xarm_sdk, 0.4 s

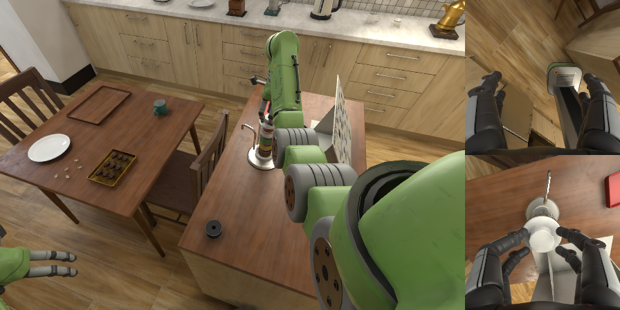R 610 -468 238, 0 0 -100, 54 -84 0, 44, tips 18 -30 146, 18 30 146, -18 30 147, -18 -31 146. L 416 307 201, 0 0 -100, 0 -100 0, 126, tips 18 74 147, 18 -74 147, -18 -74 147, -18 74 147. Base. Head -28 50. Camera 102 -37 793, 57 -30 -77, -47 -88 0
right.set_servo_cartesian([610.4, -467.7, 238.2, -180.0, 0.1, 32.5])
right.set_gripper_position(296)
right.move_thumb(18.1, -30.1, 146.4)
right.move_index(18.4, 29.7, 146.5)
right.move_middle(-18.4, 30.3, 146.7)
right.move_ring(-18.4, -30.9, 146.5)
left.set_servo_cartesian([416.2, 306.6, 201.5, -179.9, 0.0, 0.0])
left.set_gripper_position(850)
left.move_thumb(18.4, 74.0, 146.6)
left.move_index(18.4, -74.1, 146.5)
left.move_middle(-18.4, -74.1, 146.5)
left.move_ring(-18.4, 74.1, 146.5)
base.move(0.0, 0.0, 0.0)
head.move(-28.0, 49.9)

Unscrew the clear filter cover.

right.set_servo_cartesian([610.3, -467.7, 238.2, -180.0, 0.1, 32.5])
right.set_gripper_position(193)
right.move_thumb(18.1, -21.7, 146.4)
right.move_index(18.4, 21.6, 146.4)
right.move_middle(-18.4, 22.3, 146.7)
right.move_ring(-18.4, -22.7, 146.4)
left.set_servo_cartesian([416.0, 306.8, 201.5, -180.0, 0.0, 0.0])
base.move(-0.2, -0.1, 0.0)
head.move(-27.9, 49.9)
